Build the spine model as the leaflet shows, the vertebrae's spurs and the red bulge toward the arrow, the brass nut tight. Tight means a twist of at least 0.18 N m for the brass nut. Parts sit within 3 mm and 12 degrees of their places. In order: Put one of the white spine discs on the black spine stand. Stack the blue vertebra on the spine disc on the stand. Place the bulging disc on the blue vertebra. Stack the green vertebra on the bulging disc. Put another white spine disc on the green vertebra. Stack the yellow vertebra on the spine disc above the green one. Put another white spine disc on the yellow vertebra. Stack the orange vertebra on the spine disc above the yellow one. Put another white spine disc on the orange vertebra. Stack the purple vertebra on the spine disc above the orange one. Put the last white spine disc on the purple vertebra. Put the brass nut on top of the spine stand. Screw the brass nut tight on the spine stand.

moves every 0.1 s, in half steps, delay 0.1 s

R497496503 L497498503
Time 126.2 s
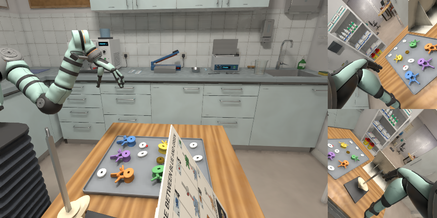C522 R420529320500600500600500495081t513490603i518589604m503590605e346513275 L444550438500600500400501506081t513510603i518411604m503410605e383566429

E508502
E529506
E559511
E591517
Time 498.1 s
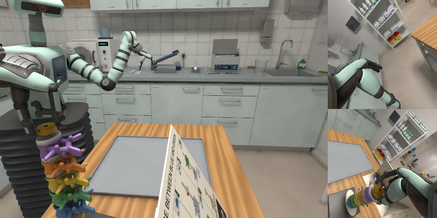C522 R450538320500600500596500527012t497522605i528556606m505538558e376537338 L476550538500600500402500482081t513510603i518411604m503410605e418567515

Rt499503500i500498500
Rt502505500i499496499
Rt506508500i496492499
Rt508509500i494490498
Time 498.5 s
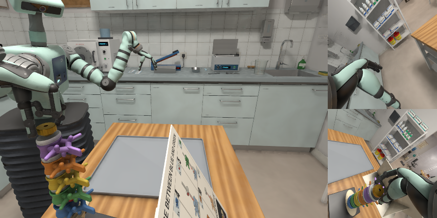C522 R450538320500600500596500527007t497526605i529553605m505538558e376537338 L476550538500600500402500482081t513510603i518411604m503410605e418567515

Rt509506500i494492498
Ri495493498
hold
hold
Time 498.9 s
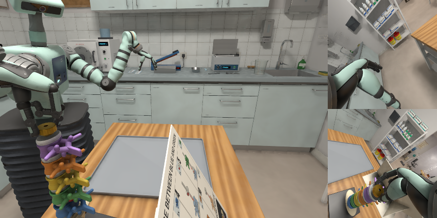C522 R450538320500600500596500527006t499527605i527552606m505538558e376537338 L476550538500600500402500482081t513510603i518411604m503410605e418567515

Rt507506500
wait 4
Rt506508499
Rt502503500i499497499
Rt497498500i502502500
Rt497497500i503503500
Rt501495500i499505500
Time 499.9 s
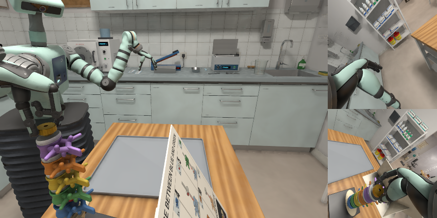C522 R450538320500600500596500527008t497525605i528553606m505538558e376537338 L476550538500600500402500482081t513510603i518411604m503410605e418567515

Rt507493500i493507500
Rt513492500i487507500
Rt513494500i487505500
R497498502t499501500i501500500
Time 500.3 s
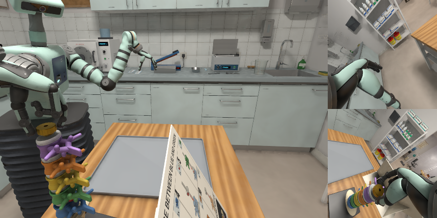C522 R450538320500600500596500527020t508517605i517561606m505538558e376537338 L476550538500600500402500482081t513510603i518411604m503410605e418567515

Rt503499500i497501500m500499504
Rt504499500
Ri494501499
Rt503506499i497498499
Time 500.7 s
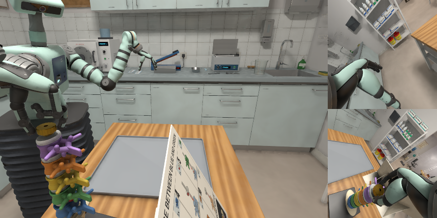C522 R450538320500600500596500527020t512517605i514562606m505537562e376537338 L476550538500600500402500482081t513510603i518411604m503410605e418567515

Rt501508500i499495500
Rt500506500
Rt500500499i500496500
Rt500504499i500497499
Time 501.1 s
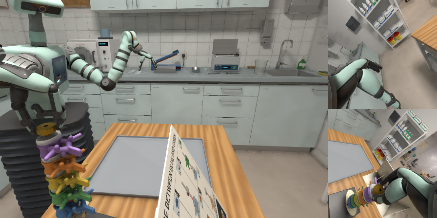C522 R450538320500600500596500527015t513520605i513559606m505537562e376537338 L476550538500600500402500482081t513510603i518411604m503410605e418567515

Rt501509498i501493498m500500498
Rt501511498i501492498m500500497
hold
Rm500500497
hold
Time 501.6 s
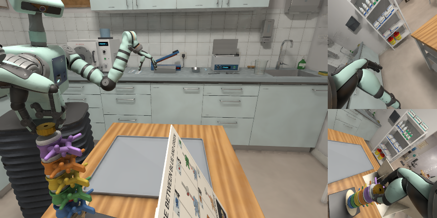C522 R450538320500600500596500527014t513521605i513558605m505537558e376537338 L476550538500600500402500482081t513510603i518411604m503410605e418567515

Rt500509498m500500497
hold
hold
Rm500500498
hold
hold
Rm500501498
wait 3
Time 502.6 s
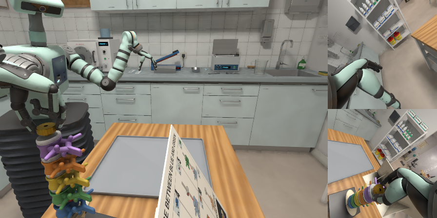C522 R450538320500600500596500527014t513521605i513558605m505538553e376537338 L476550538500600500402500482081t513510603i518411604m503410605e418567515

Rt500505499i500495499m500500501
Rt500496500i500504500m500500502
Rt499495500i502505500m500500503
Rt494497500i507503500
Rt487502500i512498500m500500502
Rt484507500i514494500
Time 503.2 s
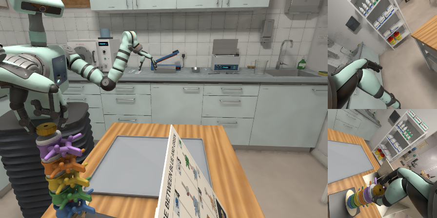C522 R450538320500600500596500527020t509517605i517562605m505538556e376537338 L476550538500600500402500482081t513510603i518411604m503410605e418567515

Rt489508500i510492500m500500502
Rt497509499i503492499
Rt505510500i497490499
Rt508511500i494490498
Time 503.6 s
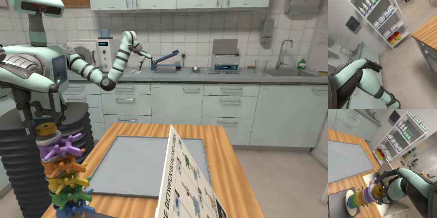C522 R450538320500600500596500527007t497526605i529553605m505538558e376537338 L476550538500600500402500482081t513510603i518411604m503410605e418567515

Rt509506500i495493498
Ri495494498
Rt509505500i494494498m500500501
Rt510505499i493495498
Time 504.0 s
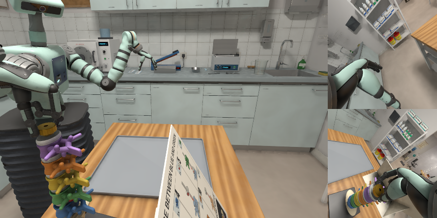C522 R450538320500600500596500527006t500526605i526552605m505538558e376537338 L476550538500600500402500482081t513510603i518411604m503410605e418567515

Rt511505499i492495498
Rt512506498i492494497
Rt512508498i493493498
Rt511509497i494492497
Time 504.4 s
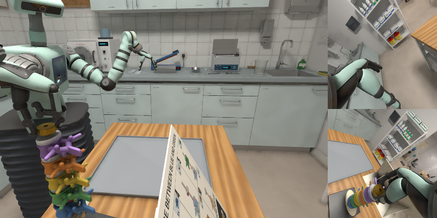C522 R450538320500600500596500527013t506522605i518557606m505538559e376537338 L476550538500600500402500482081t513510603i518411604m503410605e418567515

Rt509511498
Rt505500500i497501500
Rt503497500i499504500
Rt501496499i499505500
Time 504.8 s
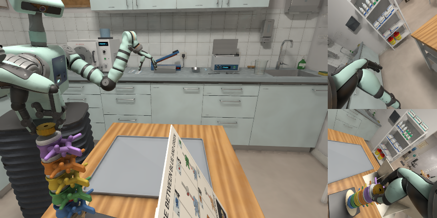C522 R450538320500600500596500527016t513520605i512559605m505538559e376537338 L476550538500600500402500482081t513510603i518411604m503410605e418567515

Rt497497500i504503500
Rt489500500i510500500
Rt484505500i516495500
Rt485508499i514493500
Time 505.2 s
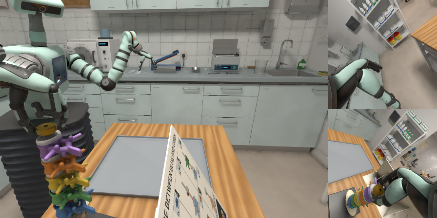C522 R450538320500600500596500527021t507517605i519562605m505538559e376537338 L476550538500600500402500482081t513510603i518411604m503410605e418567515

Rt492509499i507492499
Rt501510500i499491499
Rt507511500i494489498
Rt509507500
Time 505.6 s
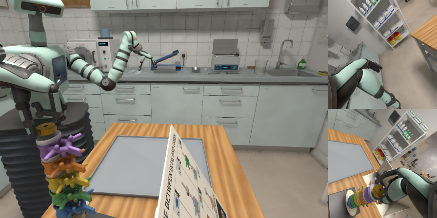C522 R450538320500600500596500527007t497526605i528553605m505538559e376537338 L476550538500600500402500482081t513510603i518411604m503410605e418567515

Rt509506500i495493498
Rt509506500i495494498
Rt510505499i494494498
Rt511506499i493495498
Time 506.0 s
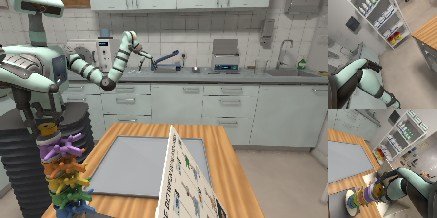C522 R450538320500600500596500527007t500526605i526553605m505538559e376537338 L476550538500600500402500482081t513510603i518411604m503410605e418567515

Rt512506498i492494497
Rt512507498i492493497
Rt512509498i493492498
Rt510510498i495491498
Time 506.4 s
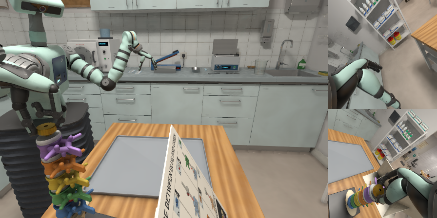C522 R450538320500600500596500527014t507521605i517557605m505538559e376537338 L476550538500600500402500482081t513510603i518411604m503410605e418567515

Rt506501500i496500500
Rt504499500i498502500
Rt502496499i499504499
Rt499497499i502504499
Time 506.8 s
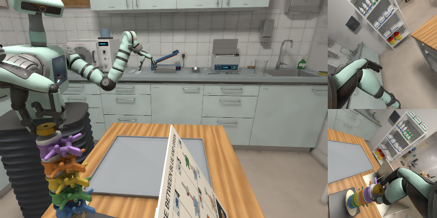C522 R450538320500600500596500527017t514519605i512560606m505538559e376537338 L476550538500600500402500482081t513510603i518411604m503410605e418567515

Rt492499500i508502500
Rt485503500i514497500
Rt483507500i515493500
Rt489508499i509492500
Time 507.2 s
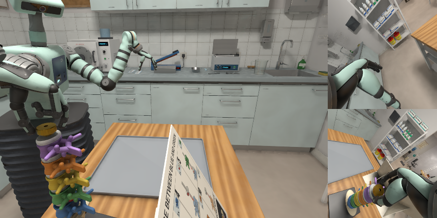C522 R450538320500600500596500527019t504518605i523561605m505538559e376537338 L476550538500600500402500482081t513510603i518411604m503410605e418567515

Rt498510500i502491500
Rt506511500i496490499
Rt508511500i494490498
Rt509507500i495493498
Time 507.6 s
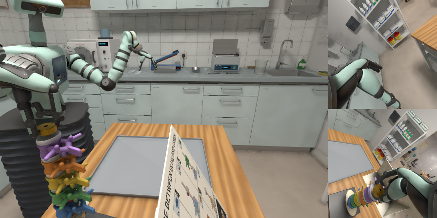C522 R450538320500600500596500527006t498527605i528552605m505538559e376537338 L476550538500600500402500482081t513510603i518411604m503410605e418567515

Rt509506500i495494498
Rt510505499i494494497
Rt511505499i493494497
Rt511506498i492494497
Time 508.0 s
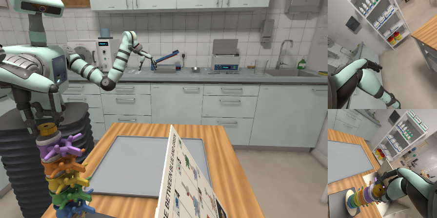C522 R450538320500600500596500527008t501525605i525554605m505538559e376537338 L476550538500600500402500482081t513510603i518411604m503410605e418567515

Rt512507498i492494498
Rt512508498i493493498
Rt511510498i494492498
Rt509511498
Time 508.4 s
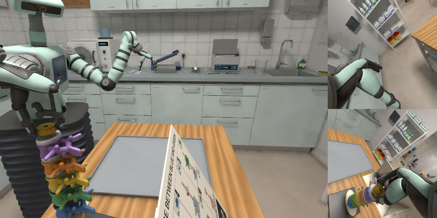C522 R450538320500600500596500527015t509521605i516558606m505538559e376537338 L476550538500600500402500482081t513510603i518411604m503410605e418567515

Rt505500500i497501500
Rt503497500i499504500
Rt502496500i500504500
Rt496498499i505502499
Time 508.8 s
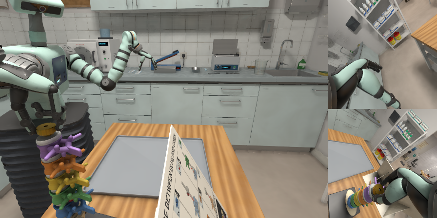C522 R450538320500600500596500527019t514518605i512561606m505538559e376537338 L476550538500600500402500482081t513510603i518411604m503410605e418567515

Rt488501500i512499500
Rt483506500i515494500
Rt486508499i513493500
Rt494509499i505492499
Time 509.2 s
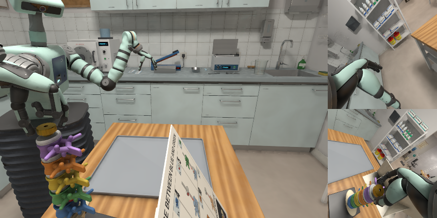C522 R450538320500600500596500527017t500519605i526559606m505538559e376537338 L476550538500600500402500482081t513510603i518411604m503410605e418567515

Rt503510500i498491499
Rt508511500i494489498
Rt509507500i494492498
Rt509506500
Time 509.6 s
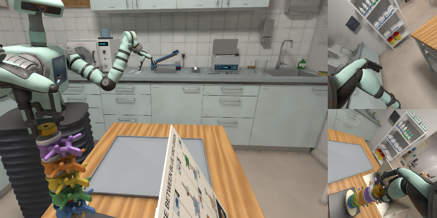C522 R450538320500600500596500527006t498527605i527552605m505538559e376537338 L476550538500600500402500482081t513510603i518411604m503410605e418567515

Rt509506500i494494498
Rt510506499i494494498
Rt511506498i493494497
Rt512507498i493494497
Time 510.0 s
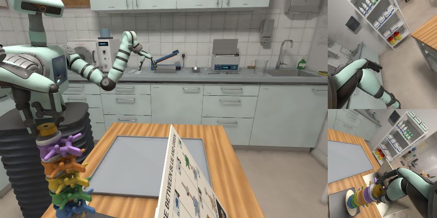C522 R450538320500600500596500527010t502524605i524555606m505538559e376537338 L476550538500600500402500482081t513510603i518411604m503410605e418567515

Rt512508498i493493498
Rt510509498i493492498
Rt509510498
Rt504500500i496500500
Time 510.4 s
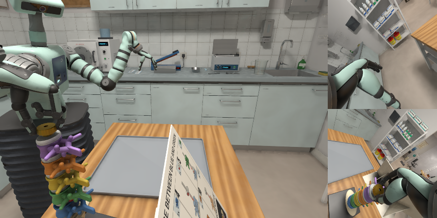C522 R450538320500600500596500527014t511521605i514558606m505538559e376537338 L476550538500600500402500482081t513510603i518411604m503410605e418567515

Rt503497500i499503500
Rt502496500i499504500
Rt498497499i502503499
Rt491500499i509501499
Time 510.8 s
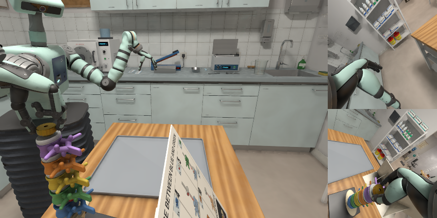C522 R450538320500600500596500527019t514518605i512561606m505538559e376537338 L476550538500600500402500482081t513510603i518411604m503410605e418567515

Rt485504500i515496500
Rt484507499i515493500
Rt490508499i508492500
Rt499510500i500491499
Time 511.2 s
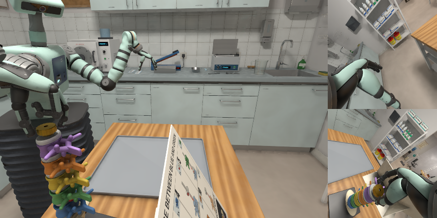C522 R450538320500600500596500527014t498522605i528557605m505538559e376537338 L476550538500600500402500482081t513510603i518411604m503410605e418567515

Rt506511500i495490498
Rt508510500i494490498
Rt509506500i496494499
Rt509505500i495494498
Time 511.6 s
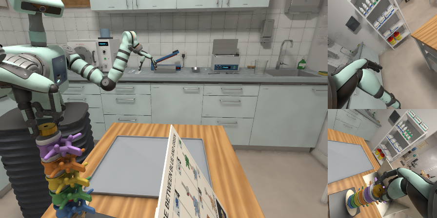C522 R450538320500600500596500527004t498528605i527552605m505538559e376537338 L476550538500600500402500482081t513510603i518411604m503410605e418567515

Rt510504500i494495498
Rt511505499i493495498
Rt511506498i492495497
Rt512507498i493494498
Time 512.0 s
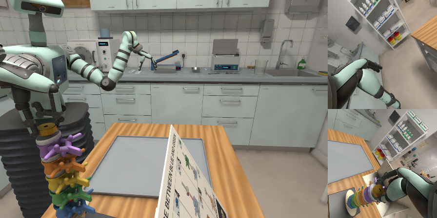C522 R450538320500600500596500527010t503524605i522555606m505538559e376537338 L476550538500600500402500482081t513510603i518411604m503410605e418567515

Rt511508498i493493498
Rt510509498i495492498
hold
Rt504498500i498502500
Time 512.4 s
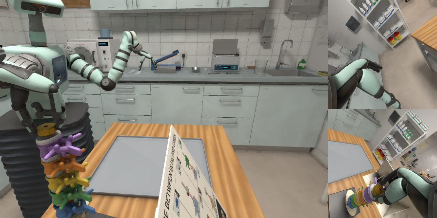C522 R450538320500600500596500527014t512521605i513558605m505538559e376537338 L476550538500600500402500482081t513510603i518411604m503410605e418567515

Rt503495499i499505500
Rt500496500i500505500
Rt494498500i506503500
Rt486502500i512498500
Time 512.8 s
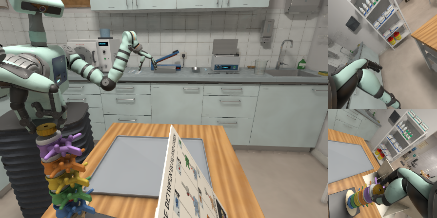C522 R450538320500600500596500527020t514517605i513562605m505538559e376537338 L476550538500600500402500482081t513510603i518411604m503410605e418567515

Rt484507500i516494500
Rt487509499i511492500
Rt496509499i504492499
Rt504510499i497490498
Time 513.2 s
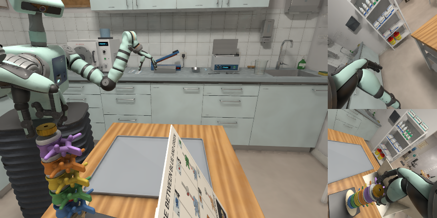C522 R450538320500600500596500527011t496523605i529556606m505538559e376537338 L476550538500600500402500482081t513510603i518411604m503410605e418567515

Rt508510500i494490498
Rt509506501
Rt508505500i495494498
Rt509505500i495495498
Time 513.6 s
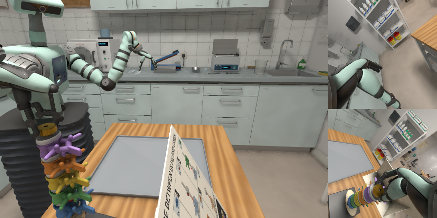C522 R450538320500600500596500527005t499527605i526552605m505538559e376537338 L476550538500600500402500482081t513510603i518411604m503410605e418567515

Rt510505499i494495498
Rt511505499i493495498
Rt512506498i492494498
Rt512507498i492494498
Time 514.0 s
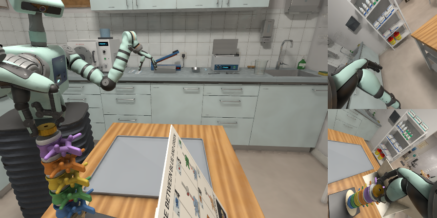C522 R450538320500600500596500527011t503524605i521555606m505538559e376537338 L476550538500600500402500482081t513510603i518411604m503410605e418567515

Rt512509497
Ri497492497
Rt505500500i497501500
Rt503497500i498504500
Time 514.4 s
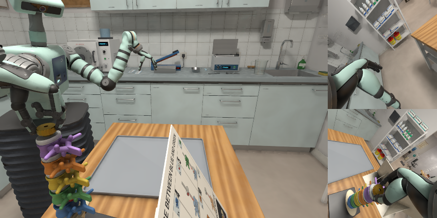C522 R450538320500600500596500527015t512521605i513558605m505538559e376537338 L476550538500600500402500482081t513510603i518411604m503410605e418567515

Rt502496500i499505500
Rt496497500i503503500
Rt489500500i510500500
Rt484505500i515495500
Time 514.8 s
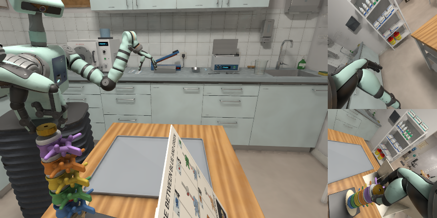C522 R450538320500600500596500527021t512517605i514562606m505538559e376537338 L476550538500600500402500482081t513510603i518411604m503410605e418567515

Rt485508499i514493500
Rt493509499i507492499
Rt501510500i499491499
Rt507511500i495489498
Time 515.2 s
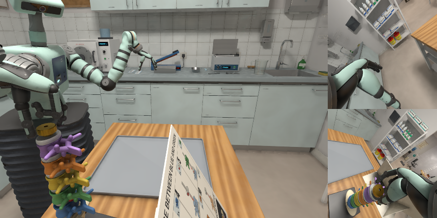C522 R450538320500600500596500527009t497525605i529555605m505538559e376537338 L476550538500600500402500482081t513510603i518411604m503410605e418567515

Rt509507500i494492498
hold
Rt509505500i495494498
Rt509505499i494495498
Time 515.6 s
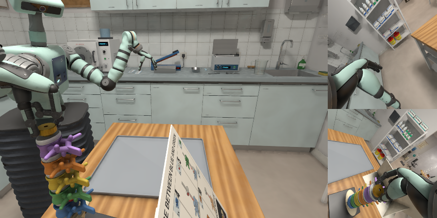C522 R450538320500600500596500527006t499527605i526552605m505538559e376537338 L476550538500600500402500482081t513510603i518411604m503410605e418567515

Rt511505499i493495498
Rt512506498i493495497
Rt512507498i493494497
Rt511509498i493492498
